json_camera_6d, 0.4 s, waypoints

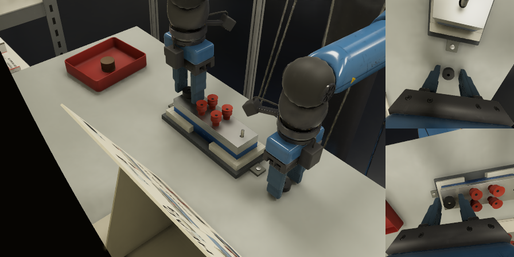R -7 -79 882, 1 75 66, 66 50 -57, 42. L 168 97 778, -1 74 67, 76 -43 49, 46. Base. Camera 608, 1 -74 -67
{"right": {"position": [-0.007, -0.079, 0.882], "rotation": [0.753, -0.442, 0.487, 0.658, 0.497, -0.566], "gripper": 0.042}, "left": {"position": [0.168, 0.097, 0.778], "rotation": [-0.653, -0.511, 0.560, 0.758, -0.430, 0.491], "gripper": 0.046}, "base": [0.000, 0.000, 0.000]}

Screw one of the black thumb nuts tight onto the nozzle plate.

{"right": {"position": [-0.007, -0.078, 0.883], "rotation": [0.349, -0.632, 0.692, 0.937, 0.228, -0.265], "gripper": 0.042}, "left": {"position": [0.168, 0.097, 0.778], "rotation": [-0.653, -0.511, 0.560, 0.758, -0.430, 0.491], "gripper": 0.046}, "base": [0.000, 0.000, 0.000]}
